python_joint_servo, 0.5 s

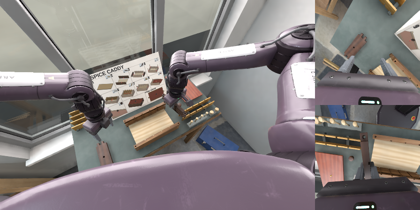R joints 98 35 -114 107 -72 -3 128, 446 -151 158, 4 -5 -100, -54 84 -7, 16. L joints 111 43 -129 123 -69 7 42, 347 210 170, -15 9 -98, 83 -53 -18, 78. Torso joints 835. Base. Camera 125 -10 711, 52 -8 -85, -15 -99 0
right.servo_j([1.703, 0.615, -1.985, 1.870, -1.251, -0.055, 2.231])
right.gripper.move(0.016)
left.servo_j([1.943, 0.745, -2.256, 2.143, -1.200, 0.131, 0.731])
left.gripper.move(0.078)
torso.move(0.835)
base.move(0.000, 0.000, 0.000)

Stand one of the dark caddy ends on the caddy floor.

right.servo_j([1.534, 0.638, -1.985, 1.738, -1.140, -0.106, 2.303])
right.gripper.move(0.000)
left.servo_j([1.834, 1.113, -2.201, 2.233, -1.200, -0.148, -0.106])
torso.move(0.837)
